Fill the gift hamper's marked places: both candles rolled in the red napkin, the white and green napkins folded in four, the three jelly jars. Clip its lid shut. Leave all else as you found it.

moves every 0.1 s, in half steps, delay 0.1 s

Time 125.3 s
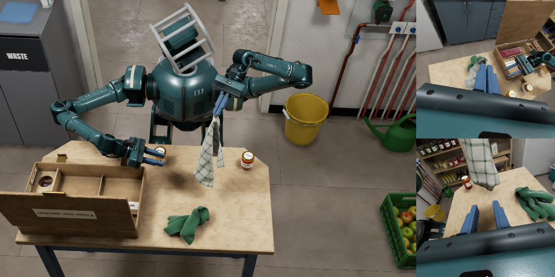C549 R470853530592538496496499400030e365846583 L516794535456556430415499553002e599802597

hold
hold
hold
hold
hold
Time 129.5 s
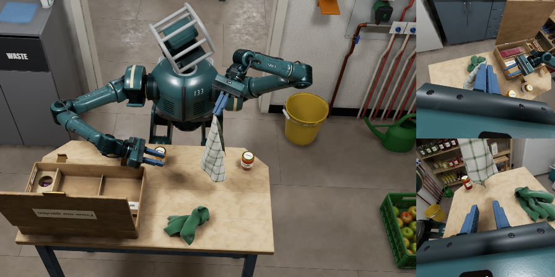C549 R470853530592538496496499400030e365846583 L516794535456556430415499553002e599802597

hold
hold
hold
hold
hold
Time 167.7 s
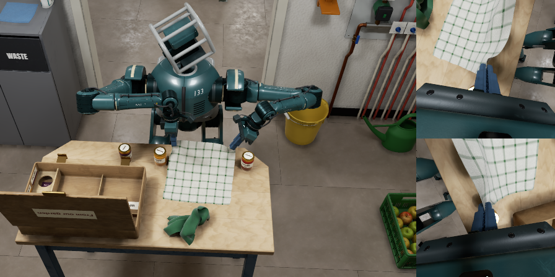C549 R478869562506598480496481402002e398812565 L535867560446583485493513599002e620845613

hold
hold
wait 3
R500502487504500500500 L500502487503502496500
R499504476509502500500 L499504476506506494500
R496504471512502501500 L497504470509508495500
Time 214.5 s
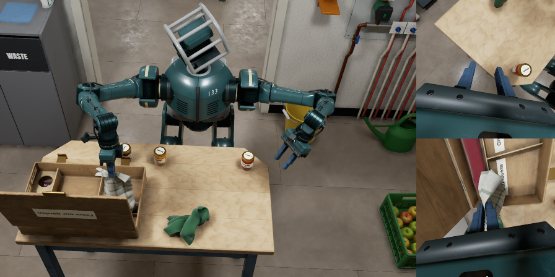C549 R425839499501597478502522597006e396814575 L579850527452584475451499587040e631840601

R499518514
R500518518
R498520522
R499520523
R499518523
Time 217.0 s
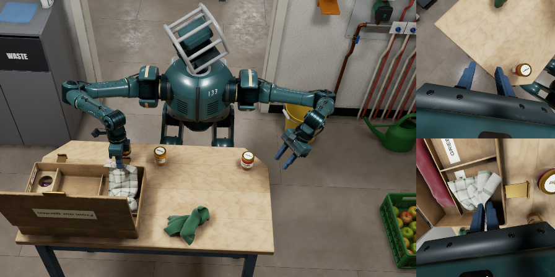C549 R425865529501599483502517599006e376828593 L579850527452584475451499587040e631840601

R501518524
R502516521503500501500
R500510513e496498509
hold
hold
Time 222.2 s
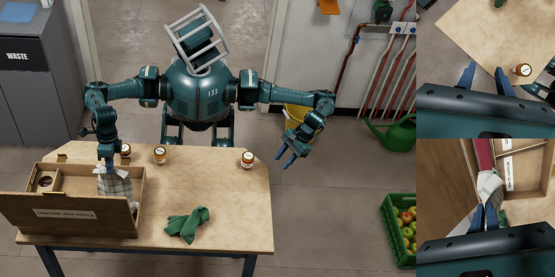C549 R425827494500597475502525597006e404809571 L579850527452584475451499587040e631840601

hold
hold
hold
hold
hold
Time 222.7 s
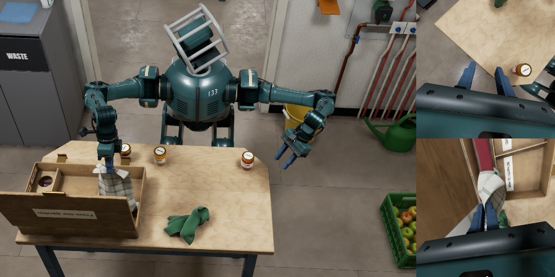C549 R425827494500597475502525597006e404809572 L579850527452584475451499587040e631840601

hold
hold
hold
hold
hold
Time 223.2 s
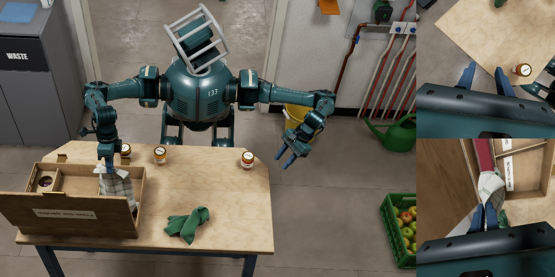C549 R425827494500597475502525597006e404809572 L579850527452584475451499587040e631840601

hold
hold
hold
hold
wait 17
R499508503
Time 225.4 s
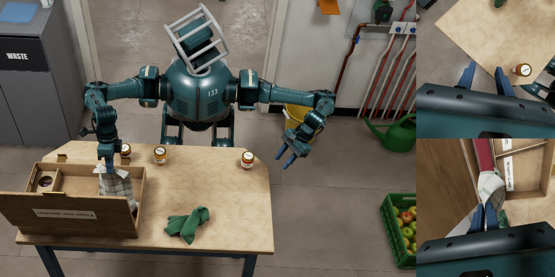C549 R425827494500597475502525597006e404809572 L579850527452584475451499587040e631840601

R497516504
R497520504
R498522505e485504506
R498522505502500499500e488504507
R498518505
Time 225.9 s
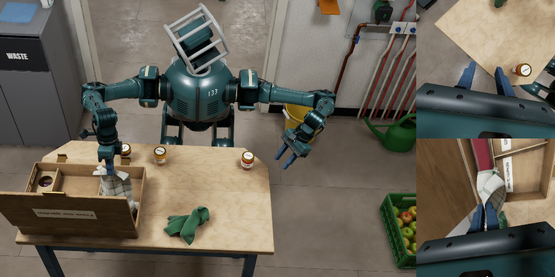C549 R425831495500597475502525597006e401811573 L579850527452584475451499587040e631840601

R499520503
R500520504
R499516519
R500510534
R501506540
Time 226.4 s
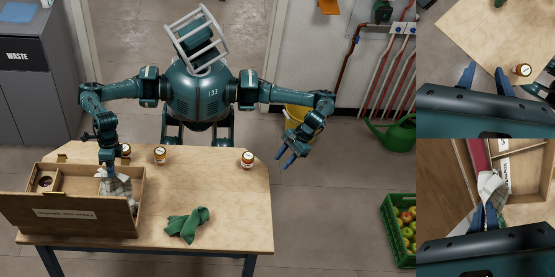C549 R425836499501597475502525597006e395814576 L579850527452584475451499587040e631840601

R501506540
R501506540
R502508542
R503510539
R501512536e480502522
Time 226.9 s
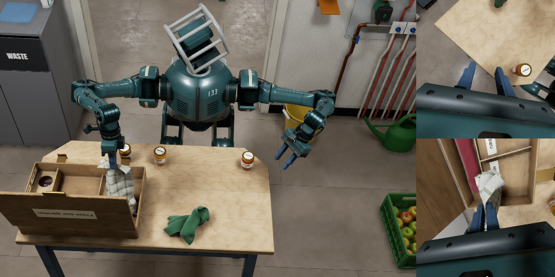C549 R425838509500597475502525597006e389816581 L579850527452584475451499587040e631840601

R501514536
R500514538
R501514540
R501514540
R501516536
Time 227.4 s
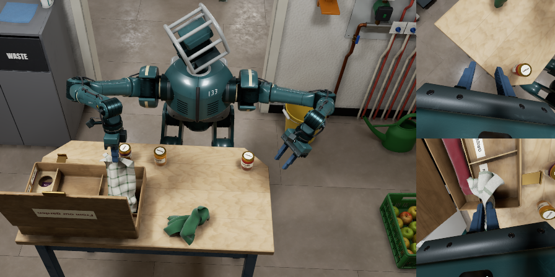C549 R425842519501597475502525597006e383818588 L579850527452584475451499587040e631840601

R500520534
R502522533
R502522533
R501520531
R499520532
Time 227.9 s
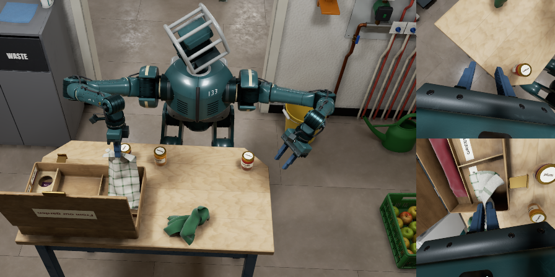C549 R426847529501597475502525597006e378822593 L579850527452584475451499587040e631840601

R500524530
R501528527
R500530525
R500530525
R501528527
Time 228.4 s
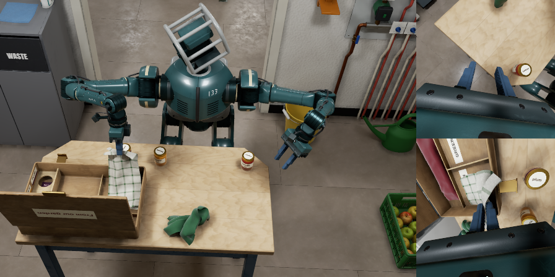C549 R426855537501597475502525597006e373827599 L579850527452584475451499587040e631840601

R501524527e491508521
R500516516503500501500
hold
hold
hold
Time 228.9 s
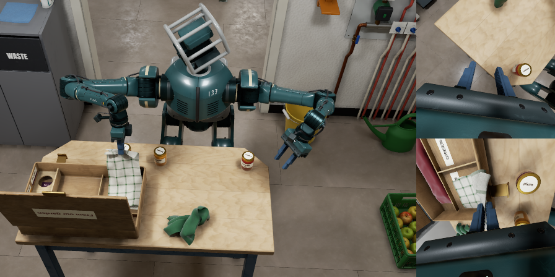C549 R426859541500597476502524597006e372829602 L579850527452584475451499587040e631840601

hold
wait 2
R500508496502500499500
R500516491504500500500
R500518487504500500500
R500516484504500500500
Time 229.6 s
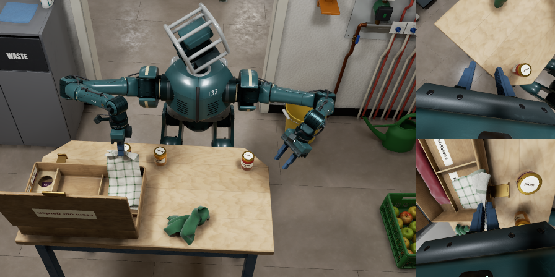C549 R426861540500598478502522598006e372829600 L579850527452584475451499587040e631840601

R500518484504500500500
R501520486507500501500
R501520486
R501518486504500500500
R500514482506500499500
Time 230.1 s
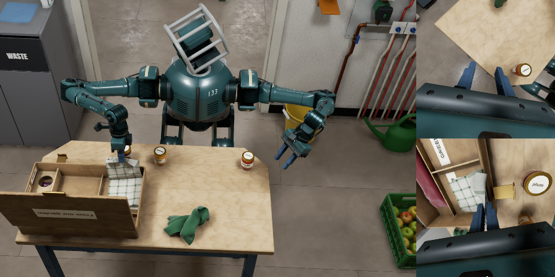C549 R426866536500599483502517599006e374829597 L579850527452584475451499587040e631840601

R499512480509500500500
R499512478509498500500
R499512478509498500500
R501514477509500500500
R501514477509500500500
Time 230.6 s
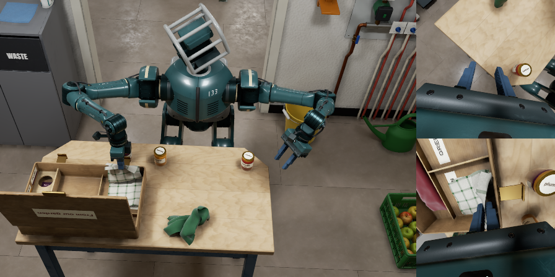C549 R426870531501600491501509600006e376828591 L579850527452584475451499587040e631840601

R501510477509498500500
R501510477509498500500
R503514476507498501500
R503518476507498501500
R503520476509498500500
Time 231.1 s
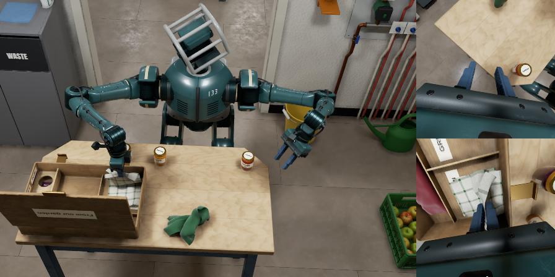C549 R426873525501600499500501600006e381828584 L579850527452584475451499587040e631840601

R503518476509498500500e519496476
R504520478509498500500
R502518478509498500500
R502520478510498502500
R502520478507498501500
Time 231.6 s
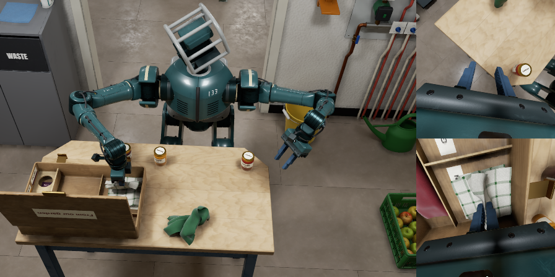C549 R427879518501600508498492600006e386828577 L579850527452584475451499587040e631840601

R503518485505498502500
R502520490504498500500
R501520488504498500500
R500520487504500500500
R501520486504500500500
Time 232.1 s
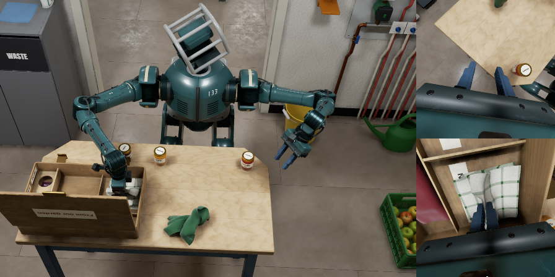C549 R428885514500599515496485599006e391831571 L579850527452584475451499587040e631840601

R501520486504498500500
R502522487504498500500
R502520487
R501512493503500501500
hold
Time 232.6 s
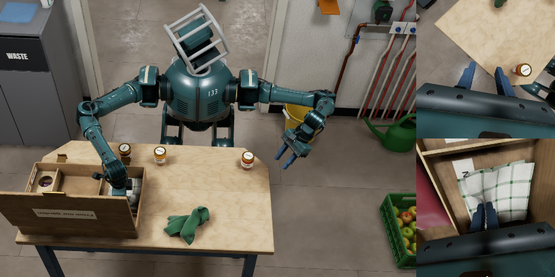C549 R428890510500598518495482598006e394833568 L579850527452584475451499587040e631840601

R500500500
hold
hold
R502500495
R501498488500500500505
R501498488
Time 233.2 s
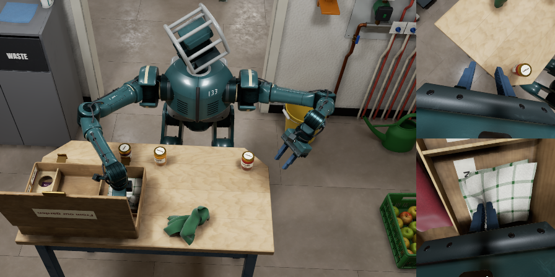C549 R428890510500598519495481598006e395833567 L579850527452584475451499587040e631840601

R501500493500500500506
R502500495
R501500493500500500505
R499502494
R499502494500500500506
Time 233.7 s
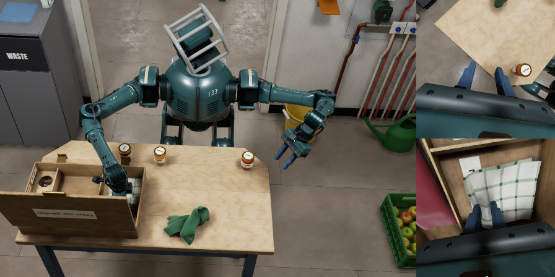C549 R428890507500598519495481598022e397833566 L579850527452584475451499587040e631840601

R499500494
R499498494500500500506
R498498492
R498498492500500500506
R499500494
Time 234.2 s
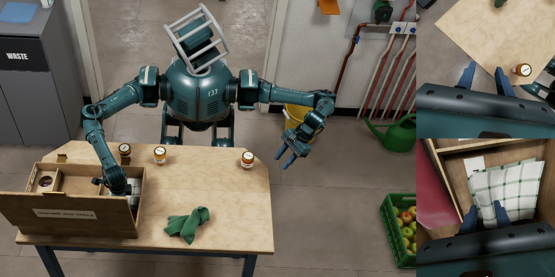C549 R428890506500598520495480598034e398834565 L579850527452584475451499587040e631840601

R499498494
R500486496
R501474497
R501470497e507480501
R500472496
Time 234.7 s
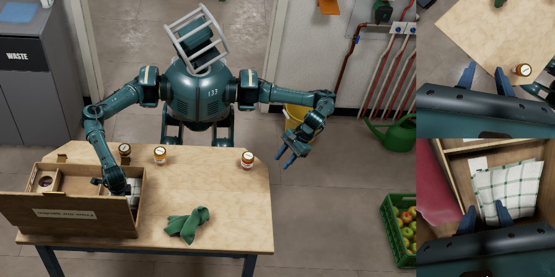C549 R428887504500598520495480598040e400833564 L579850527452584475451499587040e631840601

R503472496
R502474499
R500482500
hold
hold
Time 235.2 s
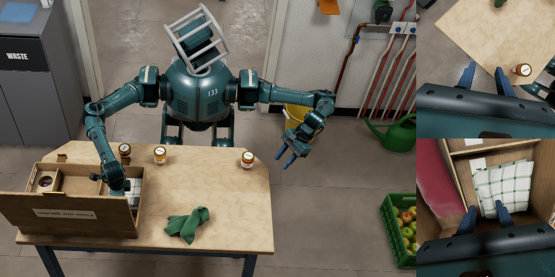C549 R428880504500598519495481598040e401829564 L579850527452584475451499587040e631840601

hold
R504474503496492500500
R506448503491484500500
R505436502490480498500
R506442499491480500500
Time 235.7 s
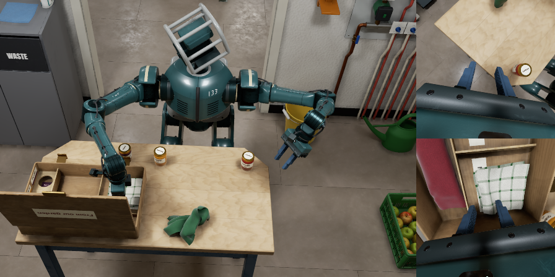C549 R429873504499599515487485598040e401827565 L579850527452584475451499587040e631840601

R521460498491476500500
R538480498492470502500
R542488498492468502500e512486498
R543490500492468502500e512486498
R544490502492468502500e512488498
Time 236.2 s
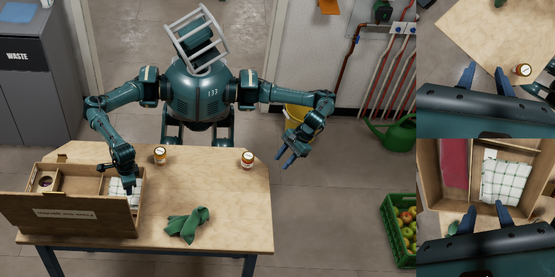C549 R437864503495600506462492592040e403822565 L579850527452584475451499587040e631840601

R546488501490468503500
R545488499490468503500
R545490499492468502500
R544500497494468501500
R544510497496468500500
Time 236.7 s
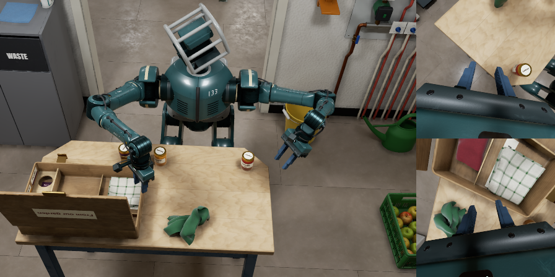C549 R449862503492600496436498577040e406819564 L579850527452584475451499587040e631840601

R542514498498468501500
R540512499498466501500
R542508498496466502500
R541508501496468502500
R543510500496468502500e519498492
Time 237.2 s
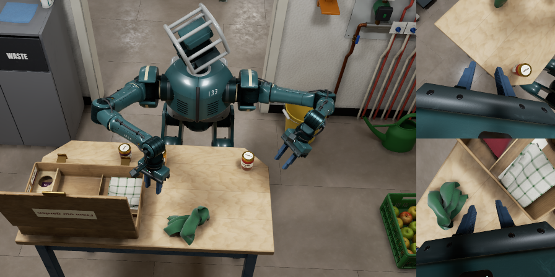C549 R461864502493599491416499554040e411821561 L579850527452584475451499587040e631840601

R541512496496468502500
R541510496498468501500
R541510496498468501500
R542508498496468500500
R542508498496468500500
